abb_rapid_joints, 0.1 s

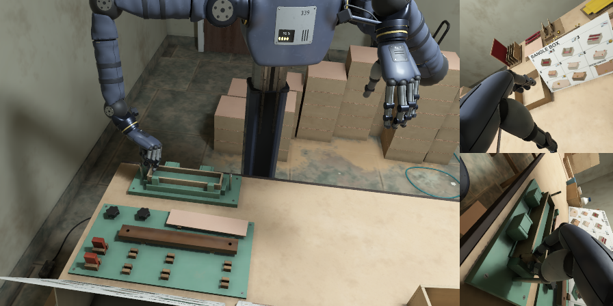R joints 7 96 -78 97 28 35 -12, 274 -473 57, 42 -5 -91, 29 95 8, 0, tips 15 40 124, 16 56 125, 7 45 63, -10 43 56, -22 41 51. L joints 77 14 -45 97 40 -115 51, 576 61 463, 0 0 -100, -100 0 0, 96, tips 15 12 123, 21 -106 124, 4 -106 125, -13 -107 122, -28 -104 102. Torso joints 799. Base. Camera 1207 -367 902, -75 13 -65, 14 99 3
T_ROB_R: MoveAbsJ [6.8,95.7,-77.5,97.0,27.8,35.1,-11.6], vmax, fine, tool0;
T_ROB_R: g_MoveTo 0.0;
T_ROB_R: Set_thumb [15.5,40.3,124.2];
T_ROB_R: Set_index [16.2,55.9,125.2];
T_ROB_R: Set_middle [6.7,45.4,63.2];
T_ROB_R: Set_ring [-10.4,42.6,55.8];
T_ROB_R: Set_little [-21.6,41.4,51.0];
T_ROB_L: MoveAbsJ [76.8,14.2,-44.5,97.4,40.0,-114.8,51.0], vmax, fine, tool0;
T_ROB_L: g_MoveTo 96.0;
T_ROB_L: Set_thumb [15.1,12.0,123.1];
T_ROB_L: Set_index [21.1,-105.7,124.2];
T_ROB_L: Set_middle [4.0,-106.2,125.3];
T_ROB_L: Set_ring [-12.6,-106.9,121.5];
T_ROB_L: Set_little [-28.1,-104.4,102.2];
Set_torso [798.5];
Set_base [0.0,0.0,0.0];

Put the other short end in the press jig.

T_ROB_R: MoveAbsJ [6.8,95.2,-77.5,96.6,27.8,35.1,-11.7], vmax, fine, tool0;
T_ROB_R: Set_thumb [17.0,48.7,121.3];
T_ROB_R: Set_index [18.0,47.2,122.3];
T_ROB_R: Set_middle [6.7,44.8,63.3];
T_ROB_R: Set_ring [-10.6,42.9,55.4];
T_ROB_R: Set_little [-20.9,40.6,51.6];
